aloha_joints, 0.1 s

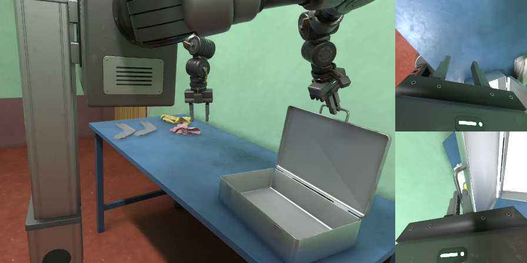R joints 106 10 -116 84 -57 -15 71, 696 -89 368, 58 4 -81, -81 -5 -58, 8. L joints 95 51 -115 127 -71 -18 46, 424 330 234, 14 3 -99, 87 -48 11, 50. Torso joints 880. Base. Camera -77 -765 541, 39 87 -29, 92 -39 8
[1.654, 0.890, -2.001, 2.222, -1.232, -0.315, 0.795, 0.45, 1.856, 0.177, -2.017, 1.472, -0.997, -0.266, 1.232, 0.07, 0.880, 0.000, 0.000, 0.000]

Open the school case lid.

[1.654, 0.892, -2.000, 2.219, -1.231, -0.314, 0.790, 0.45, 1.846, 0.167, -2.020, 1.440, -0.986, -0.256, 1.207, 0.05, 0.880, 0.000, 0.000, 0.000]
